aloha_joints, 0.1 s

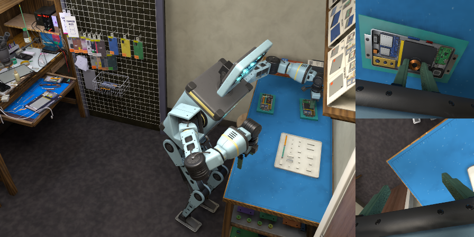R joints 129 51 -77 124 -71 103 -104, 389 -212 1057, 0 0 -100, 0 100 0, 110. L joints 92 84 -67 79 87 -88 20, 432 635 893, 0 0 -100, -42 91 0, 25. Torso joints 399. Base. Camera 850 -1358 2329, -47 60 -65, 79 61 0
[1.614, 1.457, -1.167, 1.384, 1.527, -1.536, 0.347, 0.23, 2.256, 0.895, -1.352, 2.170, -1.242, 1.805, -1.814, 1.00, 0.399, 0.000, 0.000, 0.000]

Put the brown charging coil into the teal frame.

[1.608, 1.460, -1.170, 1.389, 1.529, -1.528, 0.348, 0.21, 2.256, 0.896, -1.352, 2.170, -1.242, 1.805, -1.814, 1.00, 0.399, 0.000, 0.000, 0.000]
